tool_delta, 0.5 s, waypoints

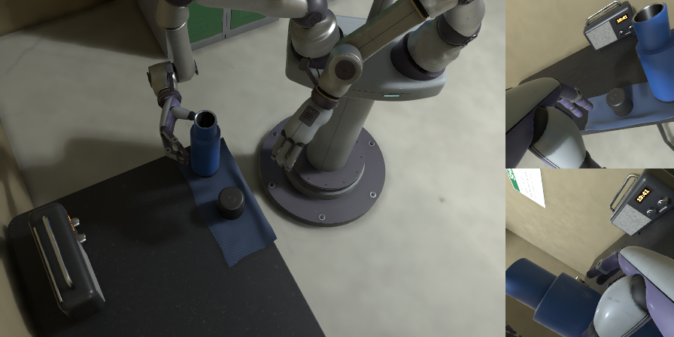R -58 1258 718, 82 -12 -56, -57 0 -82, 104, tips 17 -9 137, 28 111 139, 6 112 138, -17 112 134. L 177 1186 670, -1 100 2, 63 -1 78, 100, tips 17 7 137, 28 -109 138, 5 -110 138, -17 -111 134. Camera 2137, 6 89 45, 100 -7 0

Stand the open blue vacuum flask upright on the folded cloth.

R533499411500500500500t500500501i501500500m500500500r500500500 L500500500t500500500i500501500m500500500r500500500
